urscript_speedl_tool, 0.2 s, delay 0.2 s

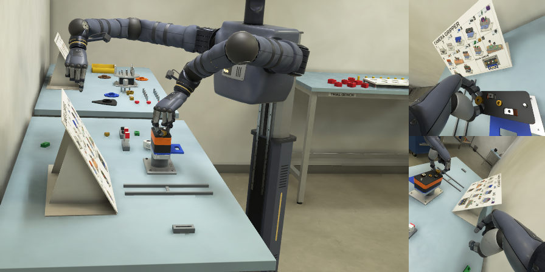R -408 403 2000, 0 100 0, 18 0 -98, 10, tips 16 29 125, 15 65 125, 7 44 74, -10 40 66, -21 39 60. L -98 494 1825, 0 100 -1, 72 0 69, 16, tips 16 -31 124, 23 -62 125, 6 -62 125, -10 -40 65, -21 -39 59. Base. Camera 1490, 2 27 96, 100 -8 0

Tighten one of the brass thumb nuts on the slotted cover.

speedl(in_tool([0.000, 0.000, 0.000, 0.00, 0.00, 0.00]), a=5) # right
rq_move(227) # right
set_thumb([0.000, 0.000, 0.000]) # right
set_index([0.000, 0.000, 0.000]) # right
set_middle([0.000, 0.000, 0.000]) # right
set_ring([0.000, 0.000, 0.000]) # right
set_little([0.000, 0.000, 0.000]) # right
speedl(in_tool([-0.002, 0.003, 0.002, -0.03, 0.02, 1.97]), a=5) # left
rq_move(255) # left
set_thumb([-0.001, -0.007, -0.001]) # left
set_index([0.000, 0.010, -0.001]) # left
set_middle([-0.004, 0.009, -0.003]) # left
set_ring([0.000, 0.000, -0.007]) # left
set_little([0.000, -0.005, -0.011]) # left
set_base([0.000, 0.000, 0.00])
